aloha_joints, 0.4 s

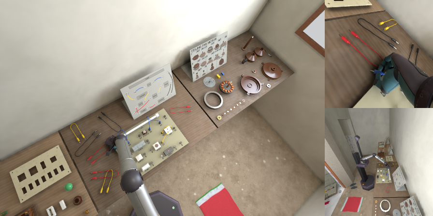R joints -11 70 -5 63 44 37 -60, 664 170 5, -26 0 -97, 75 63 -20, 1, tips 18 34 106, 19 56 108, 7 44 68, -10 41 60, -21 41 55. Torso joints 726. Base. Camera 355 14 1323, 35 -20 -91, -31 -95 9
[-0.194, 1.217, -0.093, 1.096, 0.769, 0.638, -1.041, 0.01, 0.018, 0.034, 0.106, 0.019, 0.056, 0.108, 0.007, 0.044, 0.068, -0.010, 0.041, 0.060, -0.021, 0.041, 0.055, 0.726, 0.000, 0.000, 0.000]

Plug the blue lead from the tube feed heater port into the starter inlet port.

[-0.197, 1.195, -0.098, 1.104, 0.763, 0.652, -1.030, 0.00, 0.018, 0.036, 0.105, 0.020, 0.052, 0.106, 0.007, 0.044, 0.068, -0.010, 0.041, 0.060, -0.021, 0.041, 0.055, 0.726, 0.000, 0.000, 0.000]
